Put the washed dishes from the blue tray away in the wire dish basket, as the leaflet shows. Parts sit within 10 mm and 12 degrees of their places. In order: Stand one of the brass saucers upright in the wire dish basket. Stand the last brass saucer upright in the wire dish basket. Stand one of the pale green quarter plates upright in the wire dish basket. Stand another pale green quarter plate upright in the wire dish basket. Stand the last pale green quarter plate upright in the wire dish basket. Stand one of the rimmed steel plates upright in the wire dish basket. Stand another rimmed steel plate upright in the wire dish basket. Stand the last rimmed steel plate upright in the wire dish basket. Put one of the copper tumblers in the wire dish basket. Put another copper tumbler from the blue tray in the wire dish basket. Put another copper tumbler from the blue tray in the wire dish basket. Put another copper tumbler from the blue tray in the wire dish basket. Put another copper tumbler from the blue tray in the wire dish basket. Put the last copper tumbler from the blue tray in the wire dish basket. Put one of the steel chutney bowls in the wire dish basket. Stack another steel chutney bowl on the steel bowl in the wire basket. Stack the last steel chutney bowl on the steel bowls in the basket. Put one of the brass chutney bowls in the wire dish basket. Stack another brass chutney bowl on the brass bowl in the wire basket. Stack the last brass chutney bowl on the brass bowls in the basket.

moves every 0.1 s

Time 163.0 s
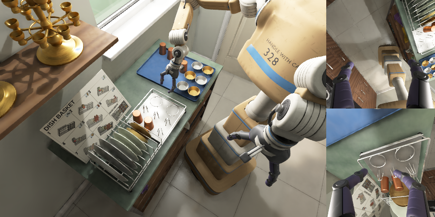C558 R504715428470593479557500418061t500461646i500539646e534619487 L558628293500600500448500586126t500575646i500426647e613556292

R526500548502500498500
R525500547501500497500t500499500
R525500549501500497500
R525500548501500498500
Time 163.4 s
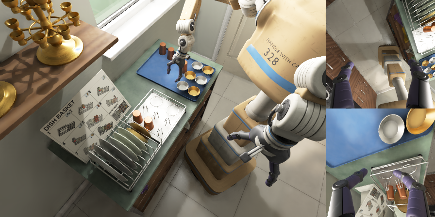C558 R515716449473595482557500418062t500460646i500539646e544611500 L558628293500600500448500586126t500575646i500426647e613557292

R525500548502500498500
R525500548502500498500
R525500548501500498500
R525500547501500498500i500501500
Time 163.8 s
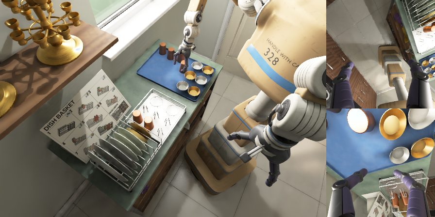C558 R525716471476596484556500417062t500460646i500539646e554601507 L558628293500600500448500586126t500575646i500426647e613557292

R525500547502500498500e517486509
R525501546502500498500e515488507
R521503540501500498500
R518506533
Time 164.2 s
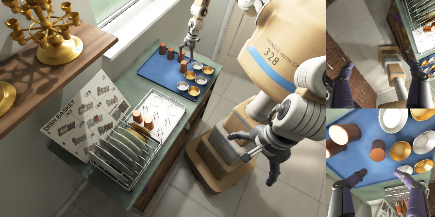C558 R535718489479597486557500418062t500460646i500539646e560596510 L558628293500600500448500586126t500575646i500426647e613557292

R511509520
R505510507
R503506501501500500500
R502501500
